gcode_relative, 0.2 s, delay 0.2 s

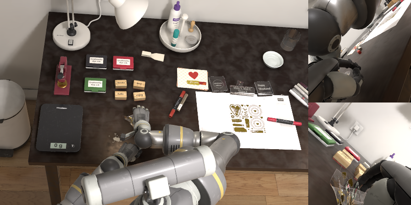R 579 -384 779, 34 -31 -89, 65 -60 46, 25, tips 13 21 103, 18 58 105, 3 58 105, -11 59 102, -23 60 92. L 456 -255 773, 6 -37 -93, -16 91 -38, 0, tips 27 -65 80, 25 -92 102, 5 -33 54, -8 -32 50, -18 -32 46. Camera -20 426 2360, 31 -48 -82, -72 -68 12

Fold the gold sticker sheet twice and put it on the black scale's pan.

T1 G91 G1 X0.0 Y0.0 Z0.0 A0.0 B0.0 C0.0 S12.6
T1 M100 (thumb) 0.8 9.7 -2.0
T1 M100 (index) 0.0 -4.5 -1.0
T1 M100 (middle) 0.0 -2.2 -1.0
T1 M100 (ring) 0.0 -3.3 0.0
T1 M100 (little) 0.5 -3.3 0.0
